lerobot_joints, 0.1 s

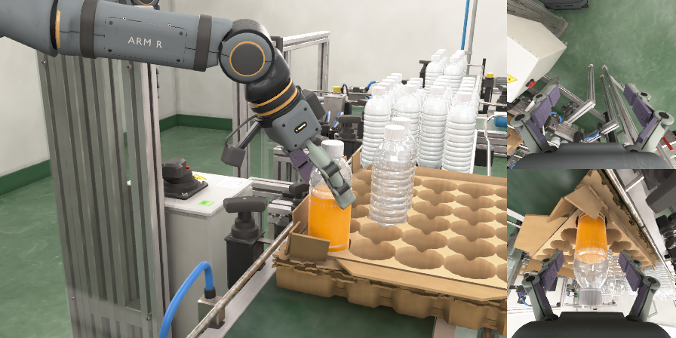R joints 31 24 48 32 -51 -21, 658 -436 945, 53 0 -85, 0 100 0, 94. L joints 22 0 81 0 -103 0, 532 216 983, 0 0 -100, 0 100 0, 106. Torso joints 914. Camera 310 -1041 1194, 35 89 -30, 93 -37 0
{"right_j1.pos": 30.6, "right_j2.pos": 24.0, "right_j3.pos": 47.6, "right_j4.pos": 31.7, "right_j5.pos": -50.5, "right_j6.pos": -20.5, "right_grip.pos": 88, "left_j1.pos": 21.7, "left_j2.pos": 0.0, "left_j3.pos": 81.0, "left_j4.pos": -0.1, "left_j5.pos": -102.7, "left_j6.pos": 0.0, "left_grip.pos": 100, "t1.pos": 913.9}

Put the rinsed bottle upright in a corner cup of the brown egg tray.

{"right_j1.pos": 24.8, "right_j2.pos": 26.5, "right_j3.pos": 59.3, "right_j4.pos": 32.4, "right_j5.pos": -55.8, "right_j6.pos": -15.8, "right_grip.pos": 89, "left_j1.pos": 21.7, "left_j2.pos": -0.1, "left_j3.pos": 81.1, "left_j4.pos": -0.1, "left_j5.pos": -102.7, "left_j6.pos": 0.0, "left_grip.pos": 100, "t1.pos": 913.9}
